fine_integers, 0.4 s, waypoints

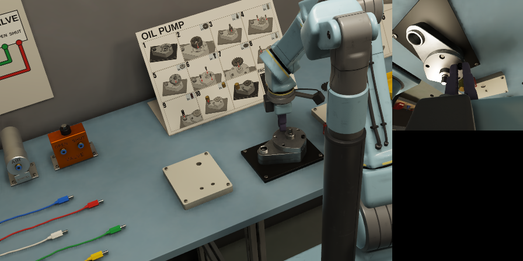R 471 -27 75, 0 0 -100, 94 -34 0, 9. Camera -518 540 972, 75 -25 -61, -40 -91 -12
47062,-2713,7534,25663,18061,-35,853

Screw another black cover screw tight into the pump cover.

47203,-2437,7531,30289,8038,68,0
